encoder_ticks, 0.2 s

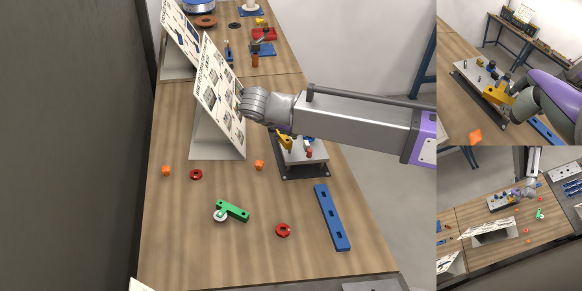R joints 37 88 215 -38 -107 133, 493 -497 141, -2 -23 -97, -99 -15 5, 0, tips 16 33 121, 16 63 122, 7 32 70, -8 29 64, -17 31 56. Torso joints 708. Base. Camera 815 267 834, -12 -74 -67, -98 20 -5
2472,3044,215,1621,836,3564,0,16,33,121,16,63,122,7,32,70,-8,29,64,-17,31,56,708,0,0,2048

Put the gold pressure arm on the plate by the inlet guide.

2486,3045,227,1634,806,3611,0,21,69,102,23,25,104,7,32,70,-9,30,63,-16,31,57,708,0,0,2048
